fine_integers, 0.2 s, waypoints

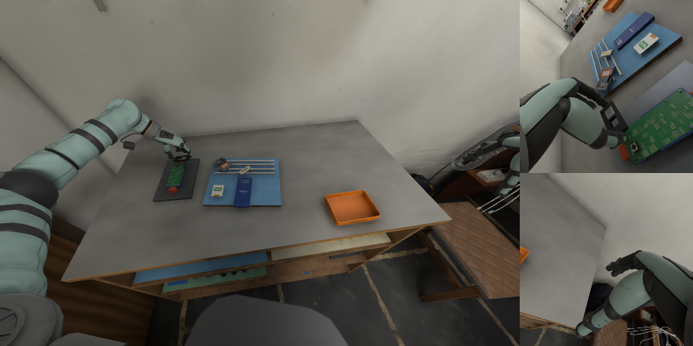R 460 -428 218, 0 0 -100, 100 0 0, 81, tips 13 -10 103, 18 89 104, 3 90 105. L 559 374 71, 0 0 -100, -31 95 1, 28, tips 13 -12 104, 13 -67 105, 6 -38 52. Base. Head 8 41. Camera 145 13 509, 65 11 -75, 15 -99 -2
45987,-42794,21760,22191,22196,40,8060,1261,-1034,10330,1783,8898,10428,339,8962,10528,55900,37389,7138,4980,-30978,-87,2810,1263,-1161,10444,1263,-6659,10533,566,-3803,5215,0,0,0,1481,7181

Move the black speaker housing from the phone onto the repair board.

46007,-42824,21756,22227,22232,-4,8060,1258,-1031,10331,1785,8896,10429,337,8960,10529,56060,32944,7284,7125,-30542,-88,1242,1263,-2361,10244,1363,-5459,10332,567,-3708,5292,0,-51,-7,1384,7166
